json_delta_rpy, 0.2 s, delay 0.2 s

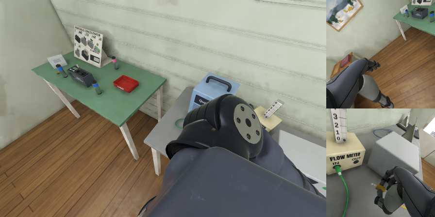R -126 -578 92, 6 -20 -98, -99 -15 -3, 2, tips 18 34 106, 19 58 108, 6 45 63, -10 43 56, -22 41 51. L 430 218 468, 0 0 -100, -100 0 0, 96, tips 15 12 123, 21 -106 124, 4 -106 125, -13 -107 122, -28 -104 102. Base. Head -58 50. Camera 91 -65 738, 34 -55 -77, -85 -53 0

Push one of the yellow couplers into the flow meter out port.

{"right": {"position": {"x": -2.0, "y": -5.9, "z": -4.7}, "rotation": {"roll": 0.5, "pitch": 0.7, "yaw": -5.5}, "grip": 0.00}}
